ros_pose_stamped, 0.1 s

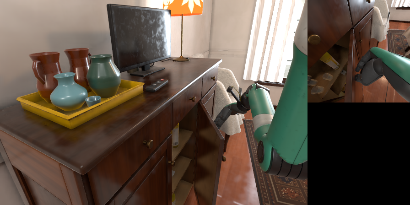R 329 -453 822, 47 36 -81, 22 -93 -29, 8, tips 21 44 153, 30 72 154, 6 73 154. Camera 179 407 1312, 49 -78 -39, -86 -51 -4
pose: {position: {x: 0.3294, y: -0.4534, z: 0.8217}, orientation: {x: -0.948, y: -0.068, z: -0.259, w: 0.173}}
gripper: {position: 0.0084}
thumb: {thumb_x: 0.0212, thumb_y: 0.0437, thumb_z: 0.1531}
index: {index_x: 0.0299, index_y: 0.0723, index_z: 0.1544}
middle: {middle_x: 0.0055, middle_y: 0.0727, middle_z: 0.1543}

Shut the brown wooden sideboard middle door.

pose: {position: {x: 0.3725, y: -0.4205, z: 0.8225}, orientation: {x: -0.942, y: -0.075, z: -0.278, w: 0.172}}
gripper: {position: 0.0090}
thumb: {thumb_x: 0.0215, thumb_y: 0.0431, thumb_z: 0.1532}
index: {index_x: 0.0299, index_y: 0.0724, index_z: 0.1545}
middle: {middle_x: 0.0060, middle_y: 0.0725, middle_z: 0.1544}
